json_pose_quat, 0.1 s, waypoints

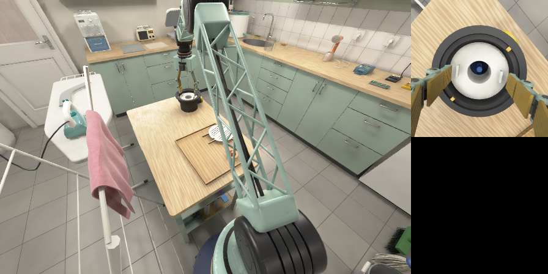R 986 -261 141, 0 0 -100, -78 -62 0, 110. Camera 50 167 687, 60 -37 -71, -53 -85 0
{"arm": {"position": [0.986, -0.261, 0.141], "rotation": [0.001, 0.900, -0.435, 0.000], "gripper": 0.110}}

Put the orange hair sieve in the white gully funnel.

{"arm": {"position": [0.948, -0.260, 0.168], "rotation": [-0.001, 0.900, -0.435, -0.001]}}
